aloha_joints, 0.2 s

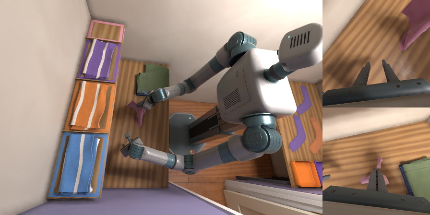R joints 14 -2 -32 110 -11 -101 50, 568 -55 170, 46 -6 -89, -35 -93 -12, 2. L joints 20 14 -12 92 30 -93 -35, 626 204 110, 22 -27 -94, -77 -64 0, 46. Torso joints 939. Base. Camera 584 338 1202, -16 -35 -92, -98 -1 17
[0.353, 0.246, -0.214, 1.614, 0.528, -1.617, -0.606, 0.36, 0.243, -0.026, -0.557, 1.929, -0.197, -1.769, 0.879, 0.02, 0.939, 0.000, 0.000, 0.000]

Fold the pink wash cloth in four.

[0.352, 0.246, -0.214, 1.614, 0.528, -1.617, -0.606, 0.36, 0.241, -0.022, -0.553, 1.937, -0.205, -1.759, 0.886, 0.00, 0.939, 0.000, 0.000, -0.001]
